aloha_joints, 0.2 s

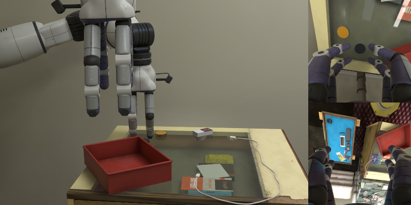R joints 0 120 23 103 -55 102 126, 486 -640 316, 0 0 -100, 22 97 0, 202, tips 30 -117 235, 29 116 235, -29 116 235, -29 -116 235. L joints 106 1 -97 78 -73 87 -27, 663 -115 51, 0 0 -100, -22 -97 0, 62, tips 29 44 234, 29 -44 235, -29 -44 235, -29 44 235. Torso joints 531. Camera 360 -1483 505, 24 94 -25, 97 -26 -2
[1.852, 0.024, -1.697, 1.370, -1.272, 1.515, -0.476, 0.31, 0.029, 0.044, 0.234, 0.029, -0.044, 0.235, -0.029, -0.044, 0.235, -0.029, 0.044, 0.235, -0.002, 2.087, 0.401, 1.802, -0.965, 1.784, 2.202, 1.00, 0.030, -0.117, 0.235, 0.029, 0.116, 0.235, -0.029, 0.116, 0.235, -0.029, -0.116, 0.235, 0.531]

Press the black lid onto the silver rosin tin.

[1.828, 0.022, -1.712, 1.373, -1.294, 1.491, -0.473, 0.20, 0.029, 0.032, 0.235, 0.029, -0.032, 0.235, -0.029, -0.032, 0.235, -0.029, 0.032, 0.235, -0.001, 2.087, 0.401, 1.802, -0.964, 1.785, 2.203, 1.00, 0.030, -0.117, 0.235, 0.029, 0.116, 0.235, -0.029, 0.116, 0.235, -0.029, -0.116, 0.235, 0.530]
